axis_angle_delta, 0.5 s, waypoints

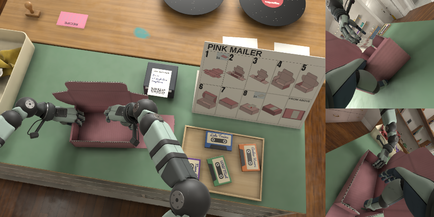R 573 -121 125, 1 0 -100, 36 93 0, 71, tips 13 0 104, 18 83 105, 3 83 105, -10 82 102. L 608 57 14, 2 -23 -97, -5 97 -23, 5, tips 14 -29 103, 17 -46 106, 4 -47 105, -11 -48 103. Base. Camera 224 -263 1100, 38 0 -92, 1 -100 1

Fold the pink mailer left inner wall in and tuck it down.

right position: 0.2 0.0 -0.2; rotation: 0.09 0.76 -0.64 0.2; gripper: 6.6; thumb: 0.1 0.0 0.0; index: 0.0 -0.4 0.0; middle: 0.0 -0.4 0.0; ring: 0.0 -0.3 0.0
left position: 0.0 -0.2 -0.7; rotation: -0.11 0.97 0.21 0.7; gripper: 0.8; thumb: 0.0 0.1 0.0; index: 0.0 -0.1 0.0; middle: 0.0 -0.1 0.0; ring: 0.0 -0.1 0.0
base: 0.0 0.0 0.0
